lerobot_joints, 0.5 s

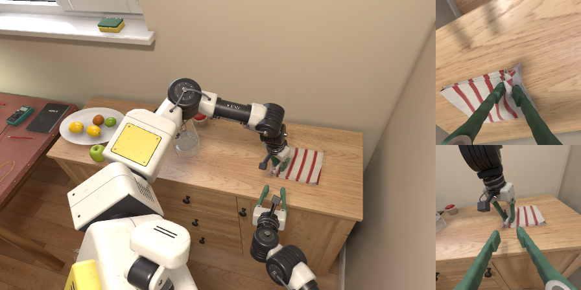R joints 104 6 -92 106 -9 -56 -97, 585 223 100, 63 68 -37, 73 -68 0, 40. L joints -39 144 62 86 -66 2 155, 705 351 20, 21 6 -98, -26 97 0, 19. Torso joints 304. Camera 238 -212 1038, 23 60 -77, 87 -47 -11
{"right_j1.pos": 104.3, "right_j2.pos": 6.1, "right_j3.pos": -92.1, "right_j4.pos": 105.5, "right_j5.pos": -9.1, "right_j6.pos": -55.7, "right_j7.pos": -96.7, "right_grip.pos": 32, "left_j1.pos": -39.5, "left_j2.pos": 144.2, "left_j3.pos": 61.6, "left_j4.pos": 85.6, "left_j5.pos": -65.9, "left_j6.pos": 2.1, "left_j7.pos": 154.8, "left_grip.pos": 16, "t1.pos": 304.2}

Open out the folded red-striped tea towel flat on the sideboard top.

{"right_j1.pos": 104.3, "right_j2.pos": 6.1, "right_j3.pos": -92.1, "right_j4.pos": 105.5, "right_j5.pos": -9.1, "right_j6.pos": -55.7, "right_j7.pos": -96.7, "right_grip.pos": 32, "left_j1.pos": -38.9, "left_j2.pos": 144.1, "left_j3.pos": 61.7, "left_j4.pos": 85.8, "left_j5.pos": -66.3, "left_j6.pos": 2.5, "left_j7.pos": 154.8, "left_grip.pos": 15, "t1.pos": 304.2}
